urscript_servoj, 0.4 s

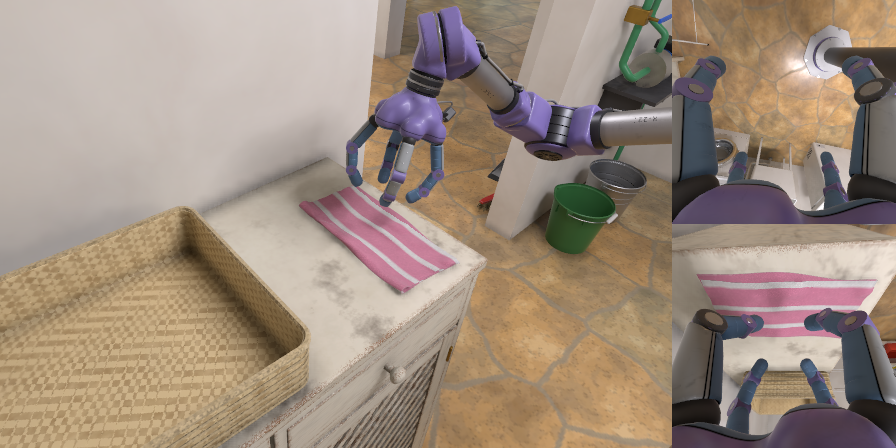R joints 29 52 105 118 -140 -2, 579 -455 1107, 29 15 -95, 27 94 23, 85, tips 0 -52 179, 52 0 179, 0 52 179, -52 0 179. L joints 24 138 127 -70 103 -98, 328 363 1309, 0 0 -100, 0 -100 0, 195, tips 0 110 179, 110 0 179, 0 -110 179, -110 0 179. Camera 851 246 1632, -19 -74 -64, -98 22 4
servoj([0.5041, 0.9054, 1.8363, 2.0601, -2.4385, -0.0305]) # right
rq_move(144) # right
set_thumb([0.000, -0.052, 0.179]) # right
set_index([0.052, 0.000, 0.179]) # right
set_middle([0.000, 0.052, 0.179]) # right
set_ring([-0.052, 0.000, 0.179]) # right
servoj([0.4213, 2.4129, 2.2209, -1.2136, 1.7910, -1.7125]) # left
rq_move(0) # left
set_thumb([0.000, 0.110, 0.179]) # left
set_index([0.110, 0.000, 0.179]) # left
set_middle([0.000, -0.110, 0.179]) # left
set_ring([-0.110, 0.000, 0.179]) # left

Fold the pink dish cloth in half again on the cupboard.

servoj([0.5101, 0.8051, 1.8041, 1.9555, -2.4455, -0.0672]) # right
set_thumb([0.000, -0.052, 0.178]) # right
